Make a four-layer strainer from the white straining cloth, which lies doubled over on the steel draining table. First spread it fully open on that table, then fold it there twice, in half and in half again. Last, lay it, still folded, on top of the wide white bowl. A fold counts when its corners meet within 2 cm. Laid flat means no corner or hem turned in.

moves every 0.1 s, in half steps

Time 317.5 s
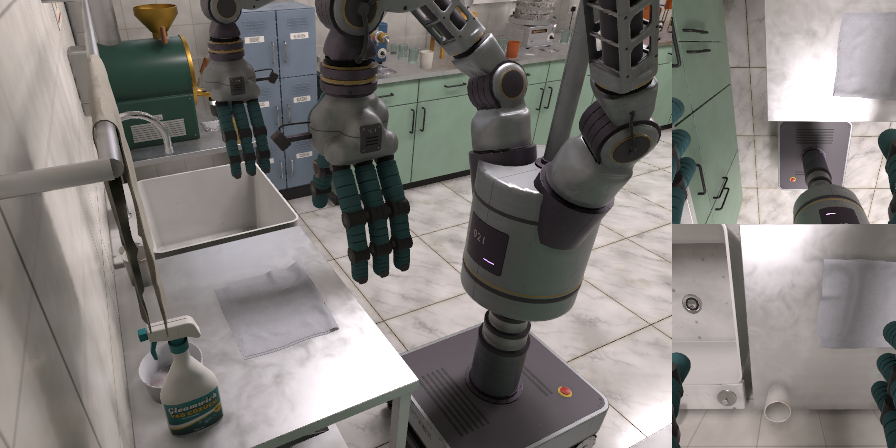C531 R436621548500600500542500409202t500381732i537616735m500616735r463616735e534507598 L506607429500600500458500591202t500620732i537383734m500383734r463383734e609493467

R503496500 L503496500t500499500i500501500m500501500r500501500
R498498496500510500500t500506500i500494500m500494500r500494500 L499500504t500494500i500506500m500506500r500506500
R492500491499526502500t500511500i500489500m500489500r500489500 L492504509t500488500i500512500m500512500r500512500
R486500485499536502500t500511500i500489500m500489500r500489500 L488508514t500489500i500512500m500512500r500512500
R485500484499538502500t500509499i500489499m500489499r500489499 L487508512498500499500t500490500i500511500m500511500r500511500
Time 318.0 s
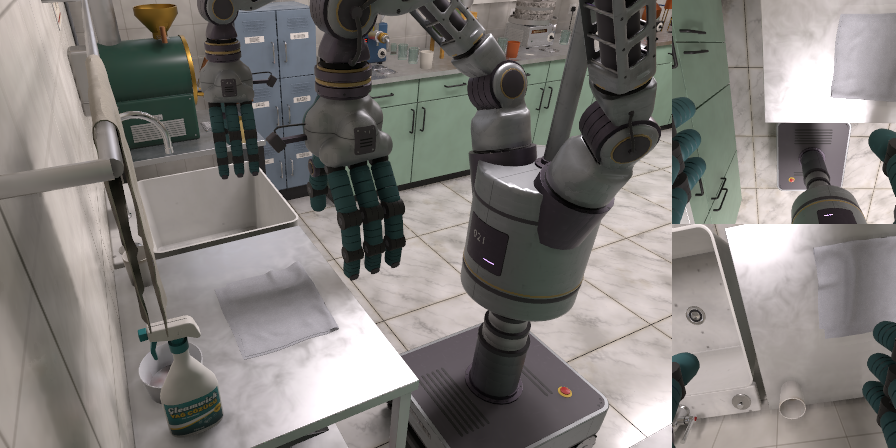C531 R434621546499600499524499403185t500392732i537605735m500605735r463605735e533508596 L503609431500600500458500591183t500608732i537396735m500396735r463396735e607493467

R486502485499538502500t500507499i500489499m500489499r500489499 L487510512t500493500i500511500m500511500r500511500
R488502484499538502500t500506500i500489500m500489500r500489500 L488510514t500494500i500511500m500511500r500511500
R486502485499538502500t500507500i500488500m500488500r500488500 L488510514499500502500t500494500i500511500m500511500r500511500
R488502484497536503500t500508500i500487500m500487500r500487500 L488510514t500493500i500511500m500511500r500511500
R488504484499536504500t500508500i500488500m500488500r500488500 L488510514t500492500i500511500m500511500r500511500
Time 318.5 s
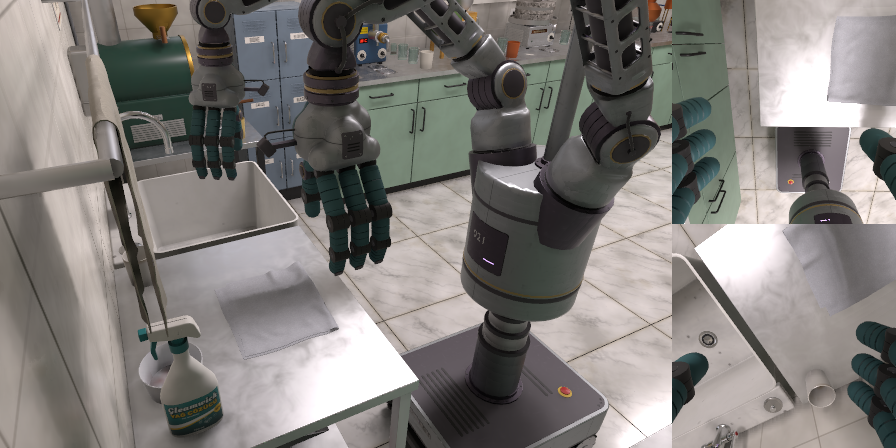C531 R429623542498600498488498401155t500403732i537585734m500585734r463585734e531511591 L500613434501600499458501591156t500598733i537413735m500413735r463413735e603495469

R488506484500536503500t500509499i500488500m500488500r500488500 L488510514497500500500t500491499i500511500m500511500r500511500
R488506484499538502500t500509499i500487500m500487500r500487500 L487512512t500491499i500511500m500511500r500511500
R486506483499538502500t500510500i500488500m500488500r500488500 L485514514t500491499i500512500m500512500r500512500
R486506483497536503500t500510500i500488500m500488500r500488500 L487512515t500490500i500512500m500512500r500512500
R487506481497536503500t500511500i500495500m500495500r500495500 L487514515t500490500i500512500m500512500r500512500
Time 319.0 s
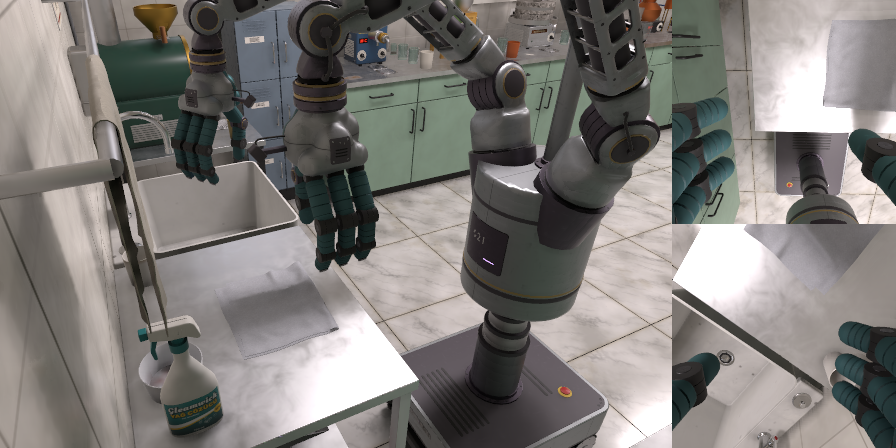C531 R425626537496600498453497412124t500416732i537568734m500568734r463568734e529514584 L495617438501600498458502591126t500585732i537431735m500431735r463431735e599497471

R489508485499536502500t500512500i500495500m500495500r500495500 L487514515t500489500i500505500m500505500r500505500
R489510482499538502500t500512500i500496500m500496500r500496500 L487516515497500500500t500489500i500505500m500505500r500505500
R487510481497538503500t500512500 L487516515t500489500
R489512482499536504500t500510500 L487518515t500489500
R487510481499536504500t500505500i500496500m500496500r500496500 L487516515t500498500i500502500m500502500r500502500
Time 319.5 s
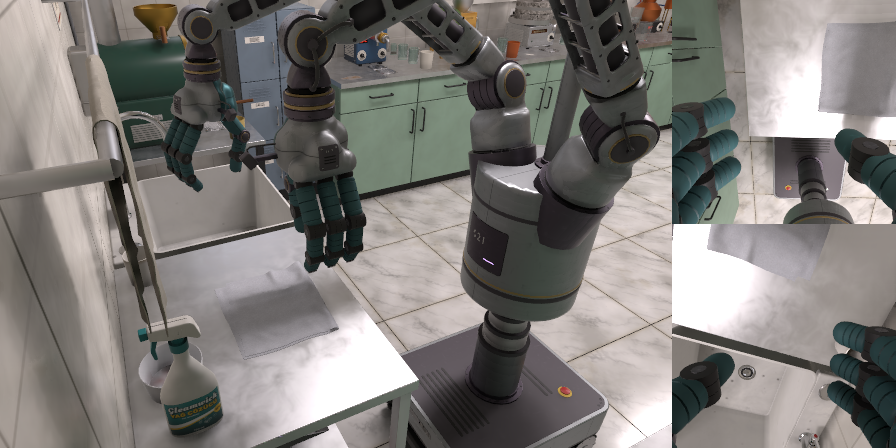C531 R421629533495600499425495434104t500432732i537563734m500563734r463563734e527517578 L491622442502600497457504590104t500569732i537437735m500437735r463437735e594499473

R487510478499538502500i500499500m500499500r500499500 L487518515t500492499i500506499m500506499r500506499
R489514480499538502500t500504500i500498500m500498500r500498500 L486520517t500496500i500500499m500500499r500500499
R487516481497536503500t500502500i500501500m500501500r500501500 L486522517498500499500t500493500i500502500m500502500r500502500
R489516480497536503500 L486522519t500499501i500497501m500497501r500497501
R489516480499538504500 L486524519
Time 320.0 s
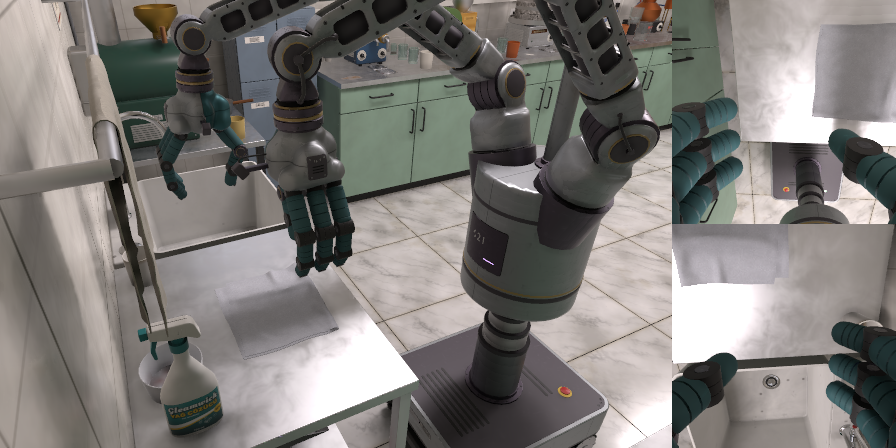C531 R417634527494600499407494464100t500434732i537562734m500562734r463562734e524522571 L487628447503600496457505590097t500564732i537438735m500438735r463438735e588502475

R491518477500538503500 L484524518499500502500t500502500i500498500m500498500r500498500
R491520477499536502500 L484526518
R490522478497536503500 L486528519
R490524478497534503500 L486530519499500502500
R493524478499532504500 L486530519
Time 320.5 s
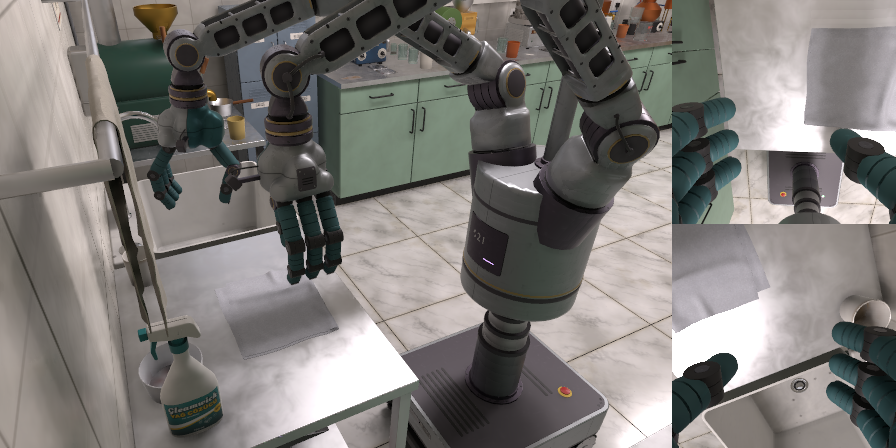C531 R413641522493600501400493498100t500434732i537562734m500562734r463562734e522529563 L482637452503600495457506590100t500566732i537437735m500437735r463437735e583506478

R494524476499532504500 L486530519
R494526476499530502500 L486530519499500502500
R496526478499528502500 L486530519
R494526479499526502500 L486530519
R497526479497524503500 L487532521
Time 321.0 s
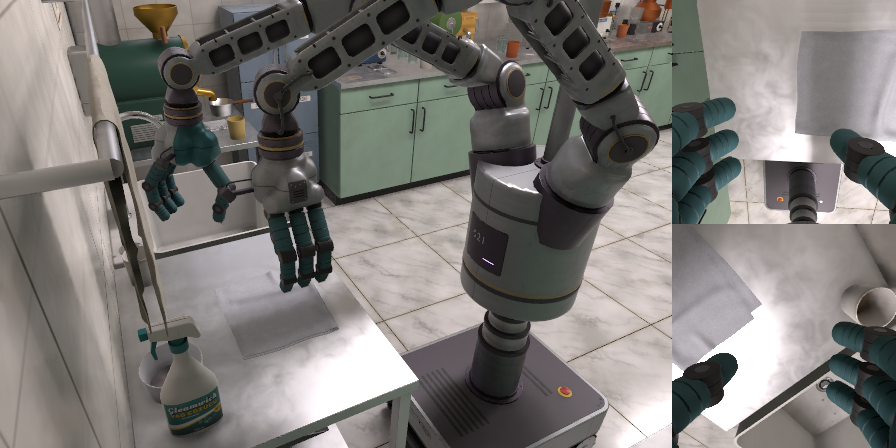C531 R411649516493600502404492526100t500434732i537562734m500562734r463562734e520537556 L477646457503600495457506590100t500566732i537437734m500437734r463437734e577511481

R499526480499522504500 L489532519
R501528480500520503500 L489532519499502502500
R501528477499518502500 L489532519
R501528480499516502500 L490532521
R502530483499514502500 L490534521
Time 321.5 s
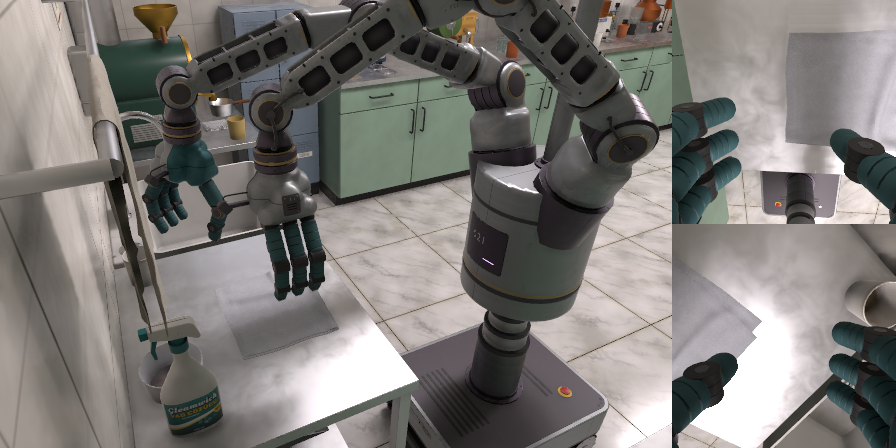C531 R410657510492600503410492543100t500434732i537562734m500562734r463562734e518544551 L474655462503600494458507590100t500566732i537437734m500437734r463437734e571516483

R504528483499510502500 L490534521
R507528482499508502500 L491534519500500500500
R509530481499508502500 L491534519
R509532481 L491534519
R509530484500504503500 L493534520
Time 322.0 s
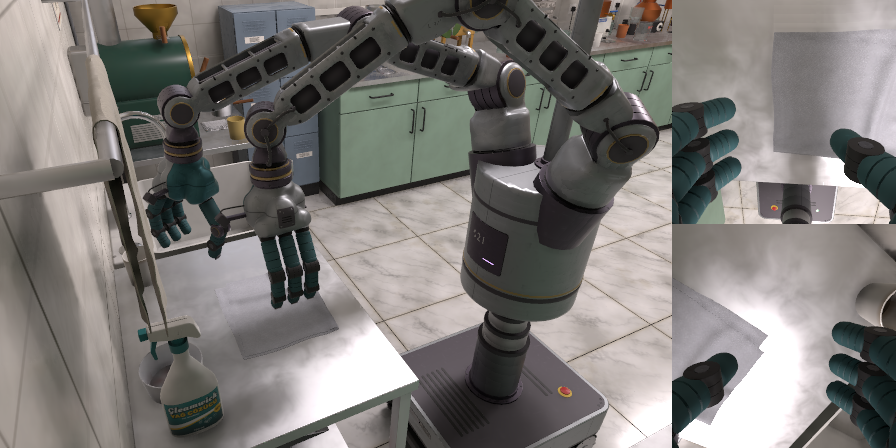C531 R411666505492600503413492549100t500434732i537562734m500562734r463562734e518549547 L471665467504600494458507590100t500566732i537437734m500437734r463437734e566522486

R510530485 L493534520
R512532484 L494536519
R510536482 L493540518
R511540481 L493542518
R513544482 L494544519
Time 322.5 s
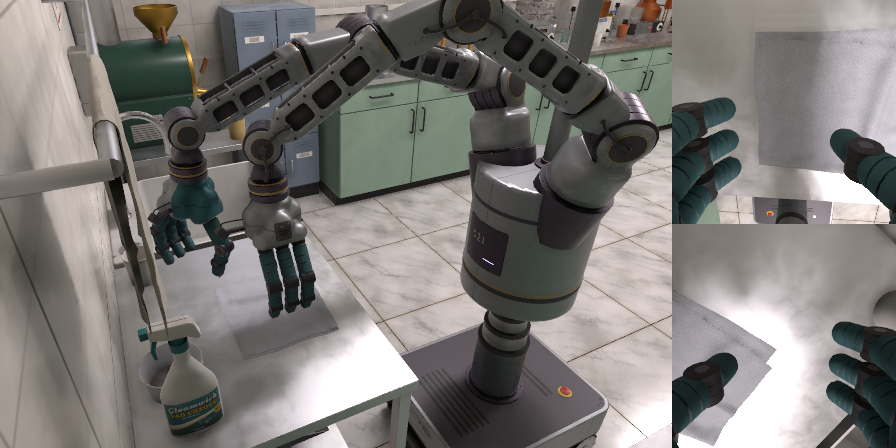C531 R413677501492600504414491550100t500434732i537562734m500562734r463562734e517554544 L468677472504600494458507590100t500566732i537437734m500437734r463437734e560528489

R513544482 L496544517
R513544482 L496544517e477538502
R513546482 L496544517e477538502
R510534485 L497532513e482532500
L499512507
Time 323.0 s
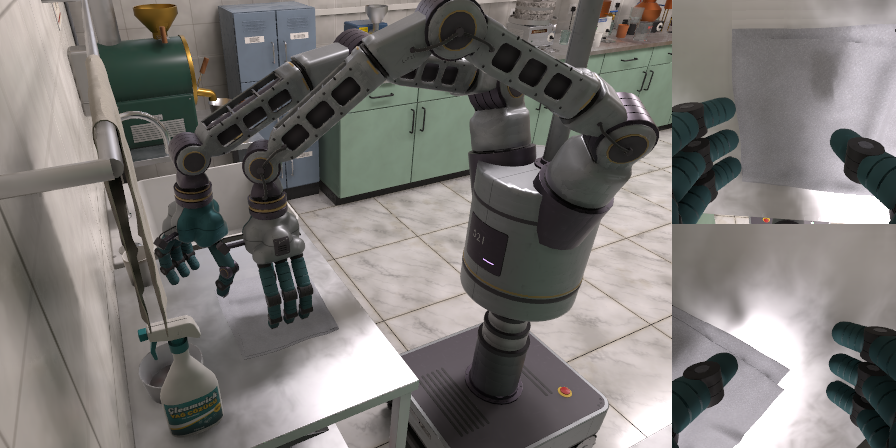C531 R415688496492600504414491550100t500434732i537562734m500562734r463562734e517561540 L467688476504600494458507590100t500566732i537437734m500437734r463437734e556535491

L502498501
hold
hold
hold
L501496498
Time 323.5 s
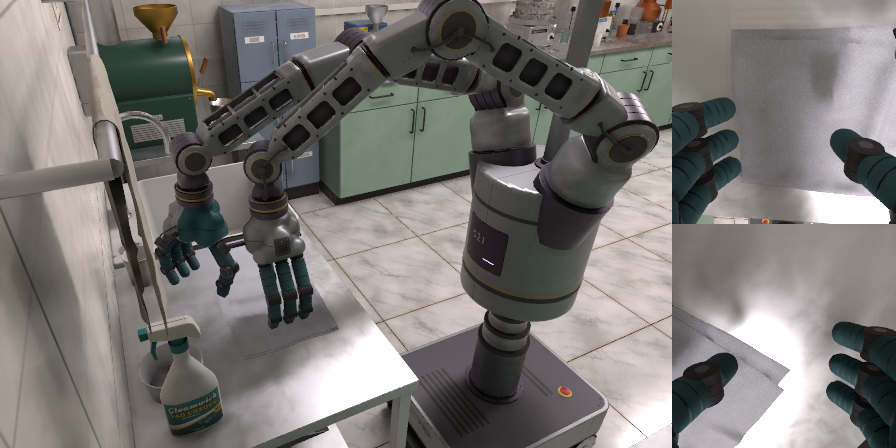C531 R415688497492600503414491550100t500434732i537562734m500562734r463562734e517560540 L467688476503600494458507590100t500566732i537437734m500437734r463437734e556535491

R504494501 L503492500
hold
hold
hold
hold
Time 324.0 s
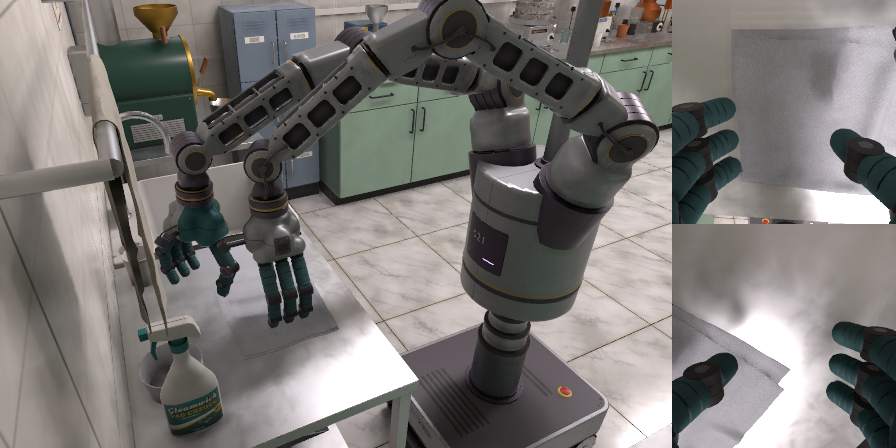C531 R415688497492600503414491550100t500434732i537562734m500562734r463562734e517560540 L467687476503600494458507590100t500566732i537437734m500437734r463437734e556535491

R504514501 L503514500
R506530500 L504530498
R504538501 L504538498
R502530501 L503532500
R504522501 L503522503
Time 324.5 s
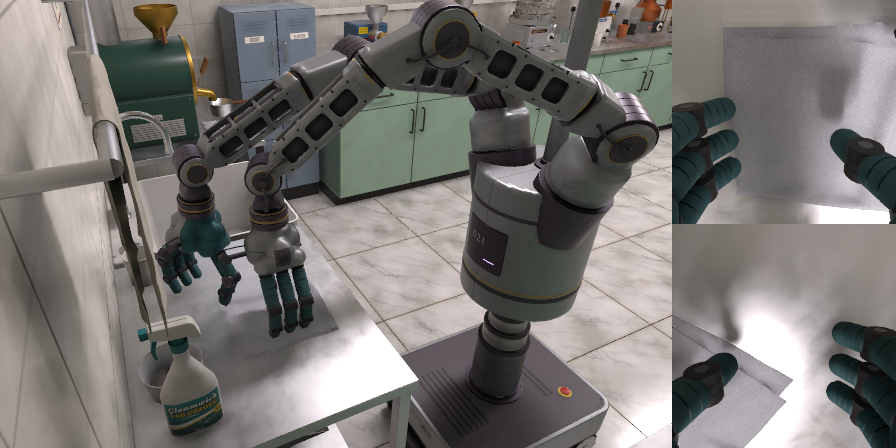C531 R416696497492600504414491550100t500434732i537562734m500562734r463562734e516564540 L467696476503600494458507590100t500566732i537437734m500437734r463437734e554539491

R504516501 L504516501
R503512500 L503514500
R503512500 L503514500
R503510500 L503510500
R504506501 L503504500
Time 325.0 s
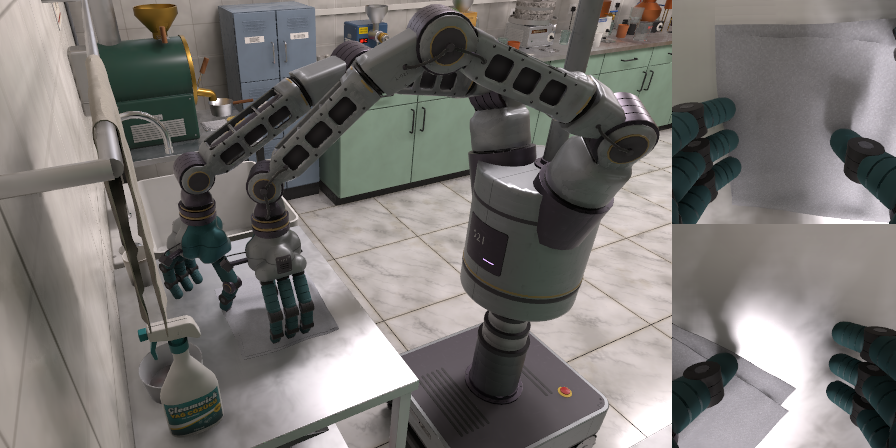C531 R416699496492600503414491550100t500434732i537562734m500562734r463562734e516567539 L467700476503600494458507590100t500566732i537437734m500437734r463437734e552542491

L503500500
hold
hold
hold
L501500498
L503502500
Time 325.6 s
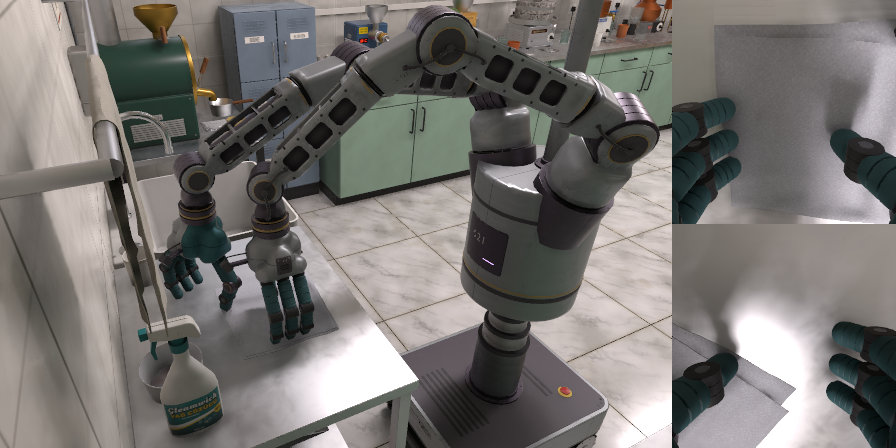C531 R416700496492600503414492550100t500435732i537562734m500562734r463562734e515567540 L467700476503600494458507590100t500566732i537437734m500437734r463437734e552542491

L503502500
hold
hold
R504506501
R504508501
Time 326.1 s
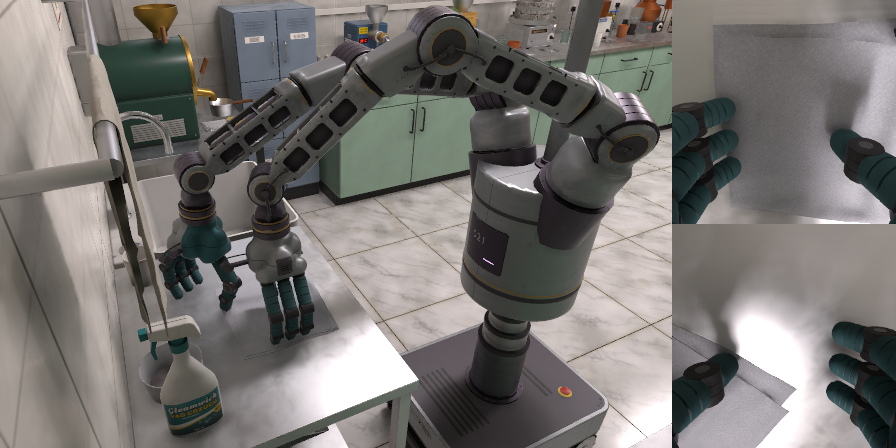C531 R416700496492600503414492550099t500435732i537562734m500562734r463562734e515567540 L467701476503600495458506590100t500566732i537437734m500437734r463437734e552542490

R503510503 L506500500
hold
R503508503 L511500499
L517500502
Rt500498501 L523500501
